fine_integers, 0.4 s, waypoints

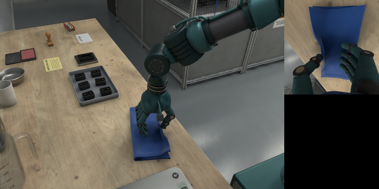R 347 407 938, 1 3 -100, 32 95 3, 45, tips 0 -33 145, 35 31 147, 12 31 147, -12 30 147, -35 31 147. Camera -203 691 1531, 73 -32 -60, -40 -92 0
34693,40683,93796,5153,30921,504,4512,0,-3266,14475,3455,3118,14652,1152,3112,14669,-1151,3020,14712,-3454,3088,14662

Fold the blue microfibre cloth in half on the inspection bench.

34140,39216,95192,5144,30870,782,5464,0,-3749,14431,3454,3553,14677,1152,3549,14638,-1152,3571,14715,-3455,3532,14687
